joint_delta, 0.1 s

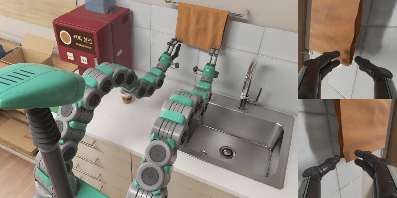R joints -8 16 0 23 -1 -28 0, 922 -89 1216, 83 12 54, -54 -8 84, 32, tips 0 -25 146, 12 24 147, -12 24 147. L joints -7 15 1 25 -1 -30 -1, 900 120 1215, 84 -9 54, 54 -6 -84, 32, tips 0 25 146, 12 -24 146, -12 -24 146. Camera -336 -496 1950, 65 42 -63, 55 -84 1

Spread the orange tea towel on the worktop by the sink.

R501500500493499509501499i500500500m500500500 L502499500494499509501499t500499500i500501500m500500500
